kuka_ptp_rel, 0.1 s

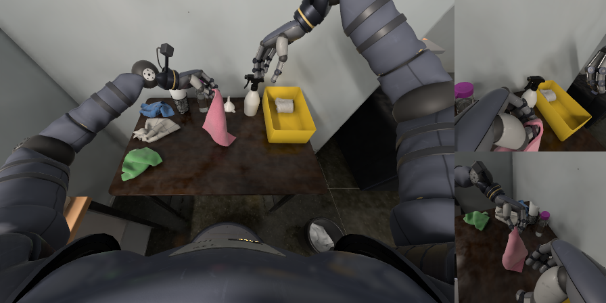R joints 87 34 -61 77 102 -90 11, 561 -115 1038, -43 16 -89, 70 68 -22, 45, tips 15 17 124, 21 76 126, 4 77 125, -12 77 122, -27 79 110. L joints 63 41 -59 91 95 -44 39, 601 48 948, -21 -78 -58, -97 26 0, 0, tips 15 -41 123, 21 -57 125, 4 -55 124, -13 -52 122, -28 -54 109. Torso joints 603. Base. Head 0 57. Camera 120 1 1301, 54 0 -84, 0 -100 0

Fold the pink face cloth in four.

R: PTP_REL {A1 -1.59, A2 2.00, A3 0.69, A4 2.28, A5 -0.46, A6 2.50, A7 1.90}
R: GRIP(44.4)
L: PTP_REL {A1 1.75, A2 0.43, A3 -1.19, A4 1.21, A5 -2.83, A6 -1.22, A7 2.80}
